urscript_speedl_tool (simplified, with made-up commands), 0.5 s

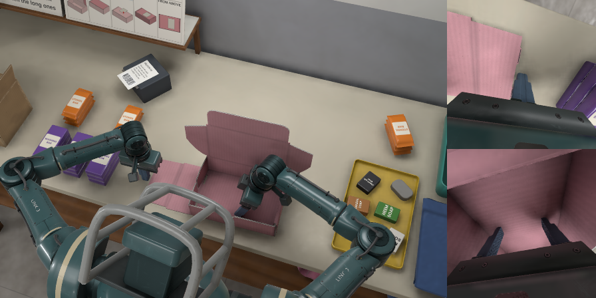R 19 1287 693, -33 94 10, -30 0 -96, 80. L -269 1292 780, 0 100 0, -96 0 29, 0. Base. Camera 1305, -2 83 56, 100 3 0

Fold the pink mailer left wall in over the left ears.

right: speedl(in_tool([0.000, 0.000, 0.000, 0.00, 0.00, 0.00]), a=5)
right: rq_move(70)
left: speedl(in_tool([0.001, -0.017, -0.010, 0.41, 0.00, -0.01]), a=5)
left: rq_move(255)
set_base([0.000, 0.000, 0.000])
